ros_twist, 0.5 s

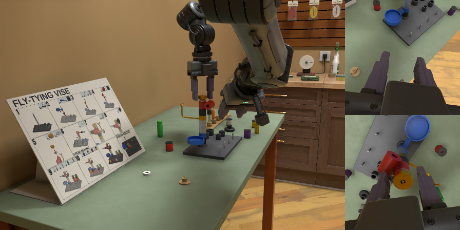R 301 -191 199, 0 0 -100, 83 56 0, 45. L 174 36 199, 38 -67 -64, -87 -49 0, 42. Base. Camera 58 954 424, 29 -93 -24, -96 -29 -3

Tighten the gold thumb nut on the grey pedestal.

right_twist: {linear: {x: 0.000, y: 0.000, z: 0.002}, angular: {x: 0.00, y: 0.00, z: 1.16}}
right_gripper: {position: 0.045}
left_twist: {linear: {x: 0.000, y: 0.000, z: 0.000}, angular: {x: 0.00, y: 0.00, z: 0.00}}
left_gripper: {position: 0.042}
cmd_vel: {linear: {x: 0.000, y: 0.000}, angular: {z: 0.000}}
